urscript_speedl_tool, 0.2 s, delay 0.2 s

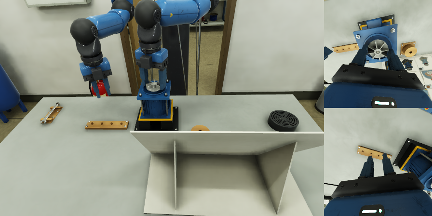R -247 390 594, 0 100 0, 91 0 41, 28. L -50 350 575, -1 100 0, 91 1 -42, 58. Camera 525, -4 63 78, 100 6 0

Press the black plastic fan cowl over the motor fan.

speedl(in_tool([0.000, 0.000, 0.000, 0.00, 0.00, 0.00]), a=5) # right
rq_move(180) # right
speedl(in_tool([0.000, 0.000, 0.000, 0.00, 0.00, 0.00]), a=5) # left
rq_move(71) # left
